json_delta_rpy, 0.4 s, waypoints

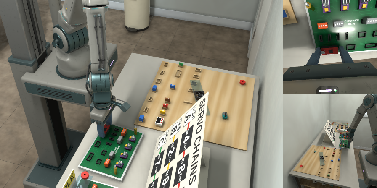R 287 -255 887, 0 0 -100, -7 -100 0, 54. Base. Camera 653 -1046 1835, -21 71 -67, 96 28 0

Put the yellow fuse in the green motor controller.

{"arm": {"position": {"x": 12.7, "y": 11.4, "z": 41.8}, "rotation": {"roll": 0.0, "pitch": 0.0, "yaw": 0.3}}}
